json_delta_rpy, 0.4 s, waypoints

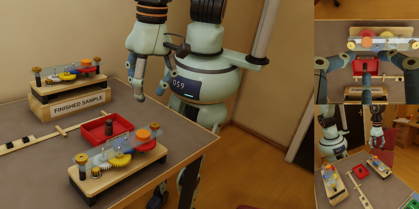R 508 134 218, -1 0 -100, 77 -63 -1, 45, tips 0 -30 146, 26 15 146, -27 15 147. Base. Camera 902 434 452, -73 -49 -48, -60 80 10

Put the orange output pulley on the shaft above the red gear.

{"done": true}
